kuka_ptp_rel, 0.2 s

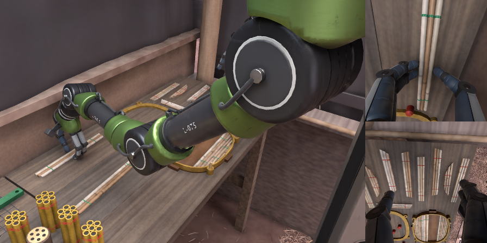R joints 63 22 107 36 -104 134, 361 -639 162, 0 0 -100, -100 0 0, 126, tips 0 -75 146, 12 74 147, -12 74 147. L joints -23 38 54 -13 -54 -159, 708 -27 17, 0 0 -100, 99 -11 0, 30, tips 0 24 146, 12 -24 147, -12 -23 147. Torso joints 597. Base. Camera 52 601 675, 34 -78 -53, -90 -43 5

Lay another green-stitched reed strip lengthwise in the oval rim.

R: PTP_REL {A1 0.02, A2 -0.01, A3 0.05, A4 0.02, A5 -0.03, A6 0.01}
L: PTP_REL {A1 0.00, A2 -0.05, A3 0.11, A4 0.01, A5 -0.05, A6 -0.01}
L: GRIP(11.6)
L: SET_thumb({thumb_x 0.0, thumb_y -3.2, thumb_z -1.0})
L: SET_index({index_x 0.0, index_y 1.0, index_z -1.0})
L: SET_middle({middle_x 0.0, middle_y 2.2, middle_z -1.1})
